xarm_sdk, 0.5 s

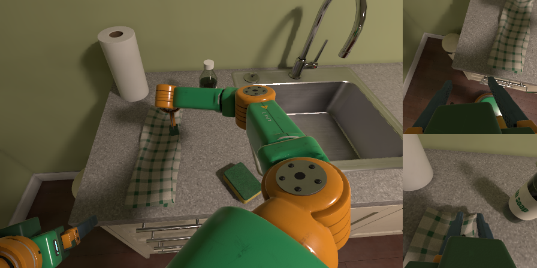R 506 -391 955, 46 -49 -74, -73 -68 0, 25. L 337 25 1063, 44 -23 -86, -47 -88 0, 69. Camera 104 -59 1444, 41 -47 -78, -75 -66 0
right.set_servo_cartesian([506.3, -390.5, 955.4, -179.9, -42.0, -46.9])
right.set_gripper_position(270)
left.set_servo_cartesian([337.0, 25.1, 1062.5, -179.9, -30.2, -27.9])
left.set_gripper_position(738)

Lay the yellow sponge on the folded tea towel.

right.set_servo_cartesian([469.5, -382.0, 988.0, -181.6, -35.9, -42.3])
right.set_gripper_position(632)
left.set_servo_cartesian([337.0, 25.1, 1062.4, -179.9, -30.1, -27.9])
